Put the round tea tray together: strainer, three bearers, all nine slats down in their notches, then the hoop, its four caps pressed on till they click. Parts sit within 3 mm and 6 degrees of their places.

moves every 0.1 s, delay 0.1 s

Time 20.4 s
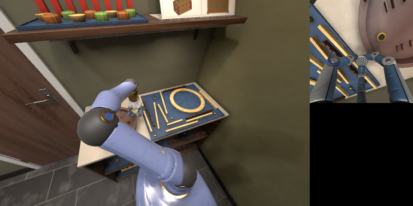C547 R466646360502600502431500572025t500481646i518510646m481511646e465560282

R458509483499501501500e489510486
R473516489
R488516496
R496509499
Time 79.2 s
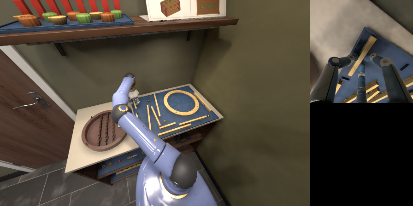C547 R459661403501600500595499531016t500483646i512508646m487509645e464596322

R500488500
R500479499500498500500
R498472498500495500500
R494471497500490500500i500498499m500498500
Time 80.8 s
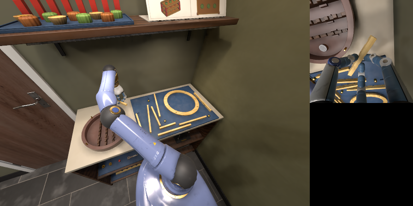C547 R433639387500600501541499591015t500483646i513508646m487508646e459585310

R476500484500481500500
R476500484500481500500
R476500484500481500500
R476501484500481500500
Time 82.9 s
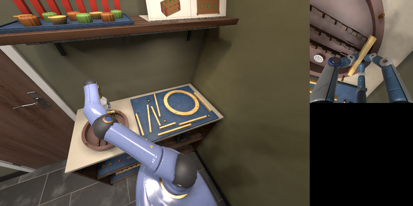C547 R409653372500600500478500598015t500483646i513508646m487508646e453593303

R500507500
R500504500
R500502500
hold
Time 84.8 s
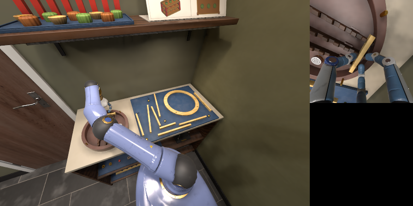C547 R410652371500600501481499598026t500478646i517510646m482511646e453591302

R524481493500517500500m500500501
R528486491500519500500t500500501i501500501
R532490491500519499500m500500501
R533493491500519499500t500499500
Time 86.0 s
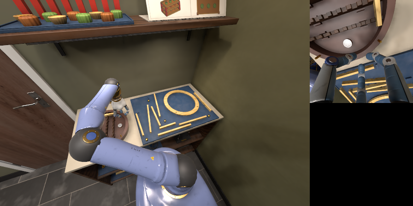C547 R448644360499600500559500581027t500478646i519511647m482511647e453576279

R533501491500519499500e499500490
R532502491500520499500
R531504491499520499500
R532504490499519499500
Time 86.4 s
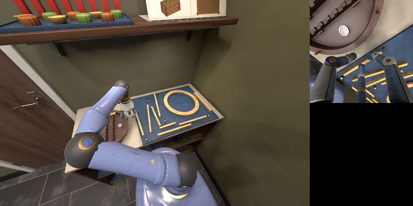C547 R462645356500600501579500561027t500478646i519511647m482511647e453575276

R532506490500519499500
R530510491500519499500e497505498
R524515493500516499500e495509501
R515520496500510499500e495511504
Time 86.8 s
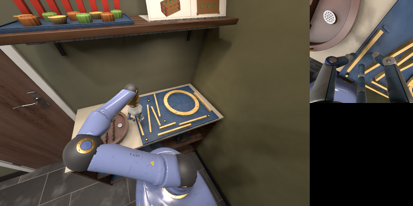C547 R474649352500600500592500539027t500478646i519511647m482511647e452577275

R506518498500505499500e496509503
R502510499e498505502
R501503500500500500500e499502500
hold
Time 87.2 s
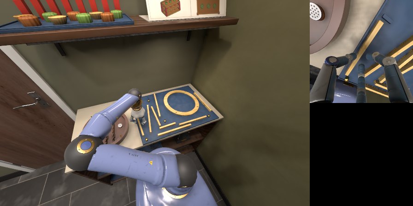C547 R475654352501600500594499535027t500478646i519511647m482511647e451579275

hold
hold
R499506499
R499513499
R500515500
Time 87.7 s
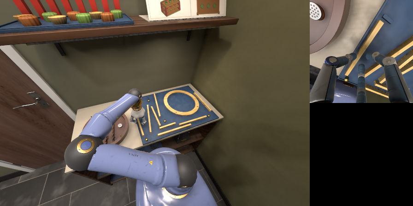C547 R475656351501600500594499535027t500478646i519511647m482511647e451580276

R501512501500501500500
R501507500
R500503500
hold
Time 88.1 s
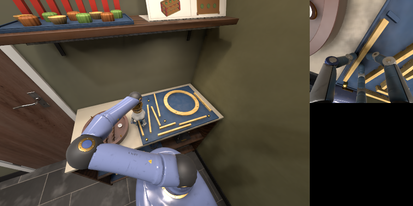C547 R475660351501600500594499534027t500478646i519511647m482511647e450581276

hold
hold
Rt500505500i496497500m504497500
hold
Rt500501500i498499499m501499499
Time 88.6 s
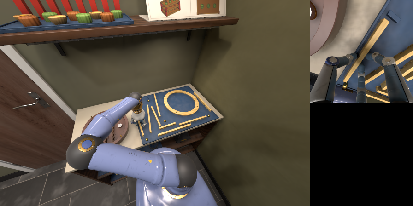C547 R475660351501600500594499534021t500482646i516509647m484509647e450581276

Rt500503499i494497498m505497498
hold
hold
R500492500t500503499i498498499
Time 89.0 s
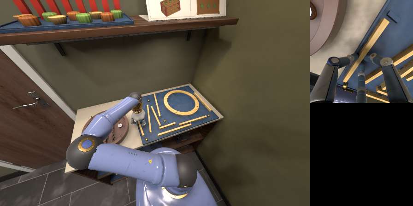C547 R475660351501600500594499534015t500482646i512508646m488508646e450581276

R500484500500499500500
R498475500500497500500m501498499e504490496
R496470501500493500500t500504499e505489495
R490470502500488500500e506488495
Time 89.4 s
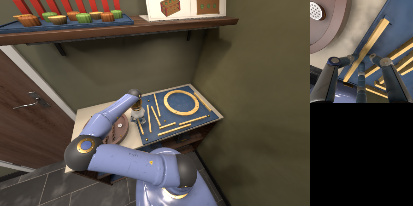C547 R475651352501600500592499539014t500483646i512508645m488508645e452578275

R483474503500483500500
R477480504499481500500t500503499i500498500
R473485505500481500500t500502499i501498500m500498500
R471489506500481500500i502498500m499498500
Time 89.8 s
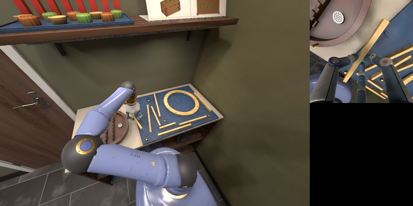C547 R466642353501600500579499561015t500483647i512508646m488508645e454573273

R470491505500481500500i502499500m499499501e500500502
R470493506500482500500t500501499i501500500
R469496506500481501500t500502499i499500500m501499500
R470497506500481501500m501499499
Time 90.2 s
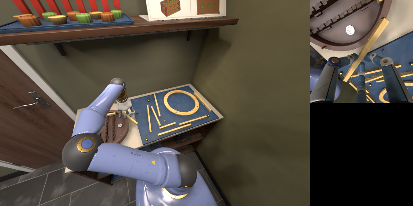C547 R453640356501600501560499580016t500482647i513508646m487508646e454573275

R470498507500481501500t500503499i498498499m502499498
R469498506500482501500
R469499506500482501500e498506509
R469500505500481501500t500503499i498498499m502498500
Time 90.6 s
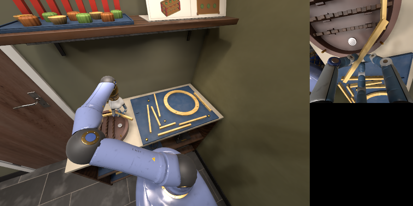C547 R440639359501600501537499593015t500483646i512508646m489508645e454574279

R469501506500481500500
R469501506500481501500
R469501506500481501500m501498499
R469501506500481501500t500502499i500499500m500498499
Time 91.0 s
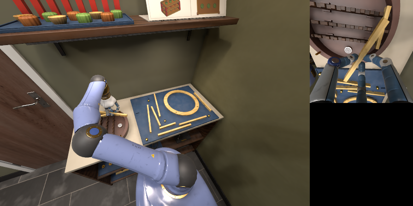C547 R427639361501600500510500600014t500482647i512508645m489508646e453577284

R469502506500481501500m499499500
R470504506501481501500i501500500e497513516
R472506506501483501500t500502499m499500500e497515516
R479511504500488501500t500501500
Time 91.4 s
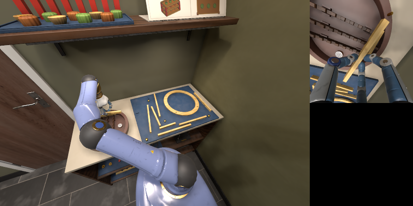C547 R415641364501600501483499599015t500482646i512508646m488508646e453583292

R488515502500493501500t500502500i500499500m500499500
R495512501t500503499i498498499m502498499
R498505500
Ri499498500m501499500
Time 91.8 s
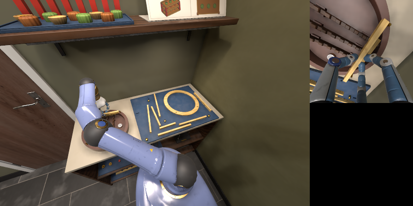C547 R411646364500600501477499597014t500483647i512508646m489508646e452586294

Rt500502499i500499500m500499500
Rm499499500
Rt500501500i501499500
hold
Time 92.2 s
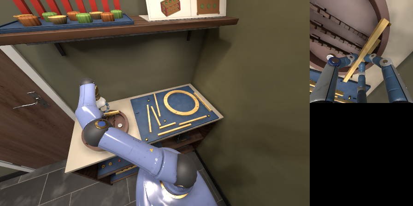C547 R411646364500600501477499597015t500482647i512508646m488508646e452585294

Rm499499500
R500501500
R500507500
R501514501
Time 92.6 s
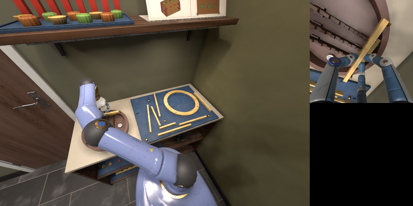C547 R411647364500600501477499597015t500482647i512508646m488508646e452586294

R501519501499499500500i501500500
R500519500
R500515500
R500511499
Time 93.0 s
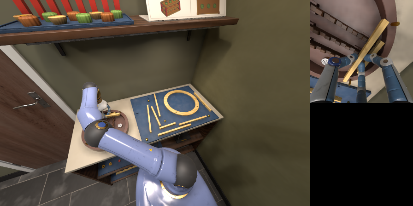C547 R411654364500600500476500597016t500482647i513508646m488508646e451589294

R500507500
R500504501
R500502501
hold
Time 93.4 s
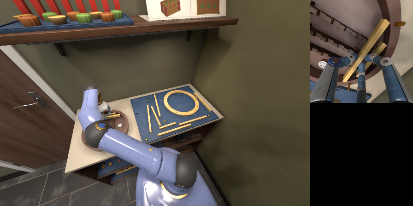C547 R411656365500600500476500597016t500482647i513509646m488508646e451589294

R500501500
hold
hold
R500501501
R499502502501499500500
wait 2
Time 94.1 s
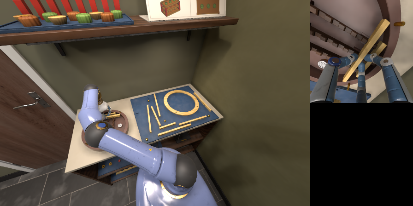C547 R411656365500600501475499597016t500482647i513509646m488508646e450590294

hold
R500502501
hold
R500502501
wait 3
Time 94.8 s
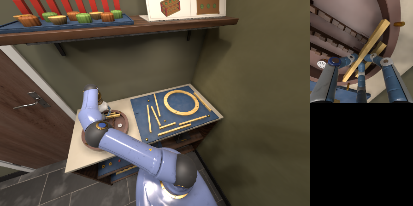C547 R411656365500600501475499597016t500482647i513509646m487508646e451590295

hold
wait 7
Rt500501500
Rt500499500
Rt500498500i501501500m499501500
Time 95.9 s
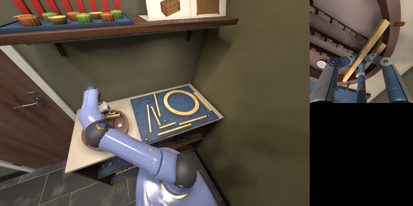C547 R411656365500600501475499597016t500482647i513508646m487508646e451590295

Rt500497500i502501500m498501500
Rt500497500i503502500m497502500
Rt500496500i504503500m496503500
Rt500495501i505503501m495503501
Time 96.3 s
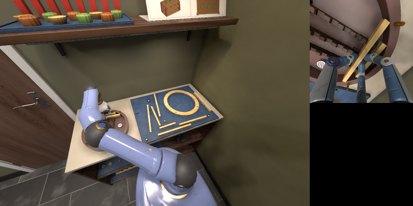C547 R411656365500600501475499597019t500481646i514509645m486508645e451590294

Rt500495501i505503501m495503501
R500497501
R500493501t500495502i504504502m496503502
R500493501t500499501m497503501
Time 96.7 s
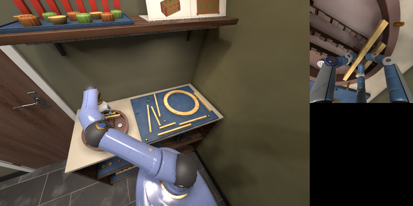C547 R411655365500600501475499597027t500476647i518510646m482509646e451589294

Rt500501500m498503501
R500499500t500502499i499500500m500501500
Rm502499500
Rt500501500i498499500
Rt500501500i499499500m501499500
Ri500499500
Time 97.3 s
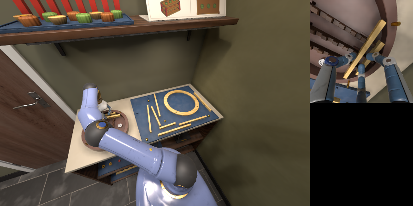C547 R411654365500600501475499597027t500478647i518511647m482511646e451589295

Rm499500500
R501499500
R504491500e500498497
R510482500
R525479499
R541481499500499500500
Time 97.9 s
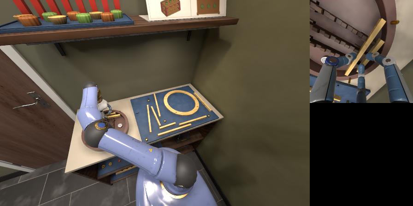C547 R414650365500600501475499597027t500478647i518511647m482511646e452585292

R551486498e506475481
R555491499e507478484
R556495499e508480488
R558497499500499499500e509482492
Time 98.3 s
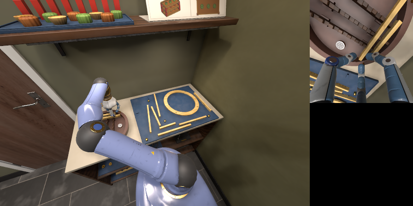C547 R435645365499600501475498597027t500478647i518511647m482511646e455575285

R557499499e509484495
R556500499e509485498
R556500499e510485501
R557499498e511485504
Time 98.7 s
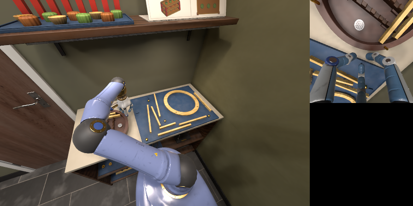C547 R457644364499600502474498596027t500478647i518511647m482511646e459567284

R557500498499499499500e512486506
R558500498e512487509
R558500499e513488512
R556499500e514488513
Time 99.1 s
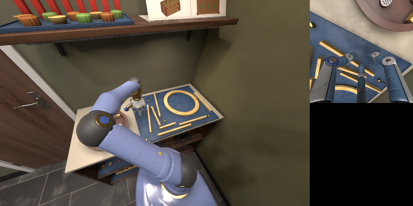C547 R481644363499600501473499596027t500478647i518511647m482511646e465561287

R556500500500499499500e515490516
R556500499e516490517
R556500499e517490519
R556500499e518491521
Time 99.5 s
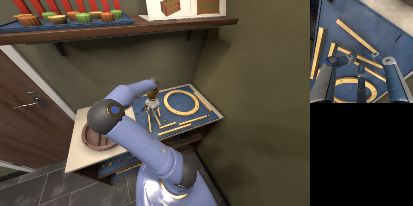C547 R504644363499600501472499596027t500478647i518511647m482511646e472556294

R556499499e520492522
R557499499500499499500e522493523
R557500499e524494525
R557500499e526496526
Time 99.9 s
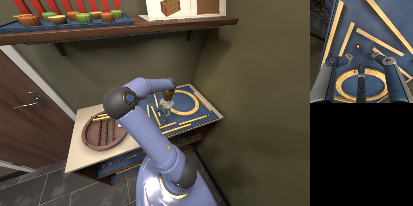C547 R528644362499600501471499596027t500478647i518511647m482511646e482553305

R555500499e527497526
R555501499e529499526
R555503499500499499500e530501527
R555504499e532504527
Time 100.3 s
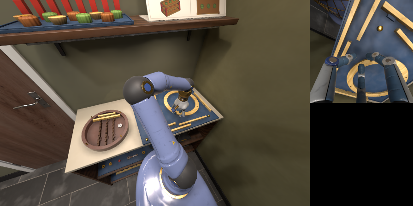C547 R550645362499600501471499596027t500478647i518511647m482511646e494553316

R553508499e532506527
R549514498e532509526
R535519499e524510521
R518521500e513510515
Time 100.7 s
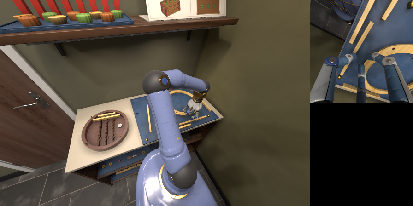C547 R571649361499600500470499595027t500478647i518511647m482511646e507556326

R505515500e504506508
R501507500
hold
hold
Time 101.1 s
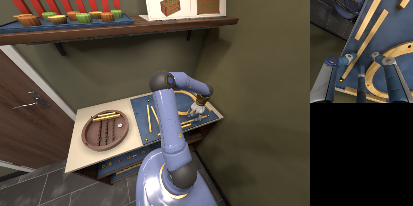C547 R574655361500600501470499595027t500478647i518511647m482511646e509558329

hold
R501504498
R502509495
R502510496
R500509498
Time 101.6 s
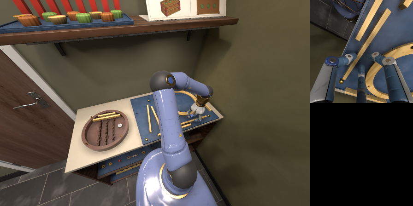C547 R575657360500600501470499595027t500478647i518511647m482511646e509558329

R500509500
R500508500
R500505501
hold
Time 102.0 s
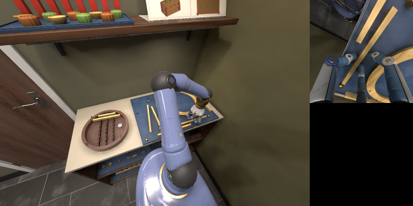C547 R575660360500600501470499595027t500478647i518511647m482511646e510559331

R500501500
hold
hold
hold
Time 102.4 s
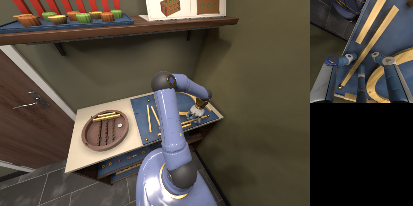C547 R575661360500600501470499595027t500478647i518511647m482511646e510560331

Rt500505500i496498500m504498500
Rt500504498i496497498m504498498
Rt500502500i498499500m501499500
Rt500501500i499499500m501499500
Rt500503499i497498499m503498499
hold
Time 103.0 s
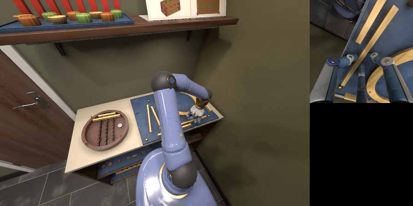C547 R575661360500600501470499595020t500482646i515509646m484509646e510560331

Rt500503499
hold
R500499500
hold
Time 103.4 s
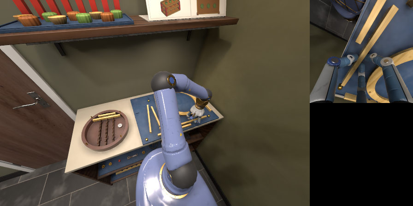C547 R575661360500600501470499595017t500483646i513508646m486508645e510559331

hold
R500493500
R500484500
R496471500e492489487
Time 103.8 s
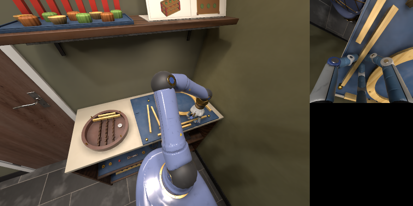C547 R575659360500600501470499595016t500483646i513508646m487508645e510558329

R489463499e486486481
R474464499e478484474
R461470499e471486470
R451480499e467490468
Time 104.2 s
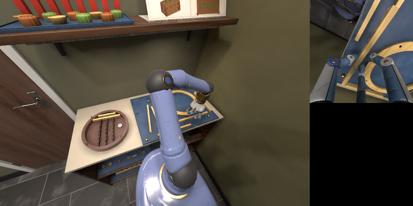C547 R568645360500600501470499595016t500483646i513508645m487508645e501552319

R447487499500501501500t500503499i499498500m500498500e467494469
R446493499e468497470
R445495499e469500471
R445498499499501500500e470503472
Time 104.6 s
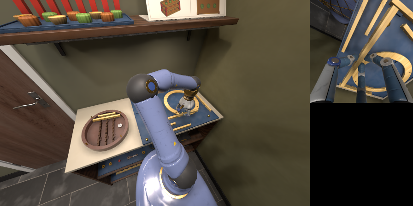C547 R546640359500600502471498596016t500483646i513508646m486508645e487550306

R445499498e472505473
R445500499e474506474
R445501500e476508475
R444500499500501501500e477509475
